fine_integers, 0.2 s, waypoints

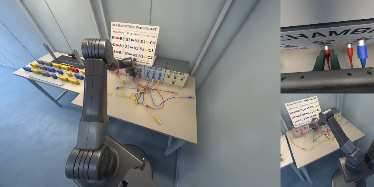R 335 -679 900, 10 -43 -90, -97 -24 0, 12. Base. Head -57 50. Camera -128 -65 1531, 35 -54 -77, -84 -54 0
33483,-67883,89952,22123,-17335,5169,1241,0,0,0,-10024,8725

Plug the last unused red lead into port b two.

33472,-67942,89903,22089,-17319,5262,3041,-1,-4,-4,-10018,8723
